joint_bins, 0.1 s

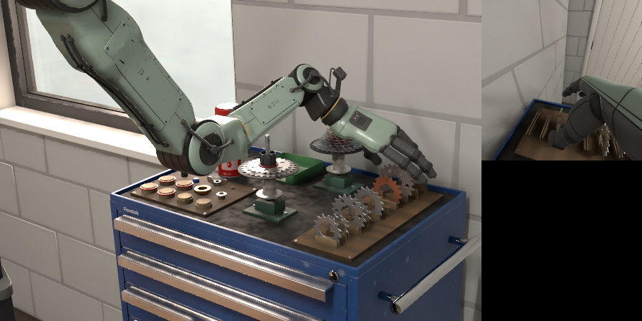R joints -23 31 71 -42 -76 105, 792 152 92, 52 14 -84, 32 -95 4, 108, tips 19 17 149, 28 127 148, 6 161 140, -19 156 133. Torso joints 820. Base. Camera -190 -1109 656, 42 85 -33, 89 -46 -5

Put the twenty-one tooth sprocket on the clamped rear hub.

128 128 128 128 128 128 244 128 128 128 128 130 127 128 128 128 128 128 128 128 128 128 128
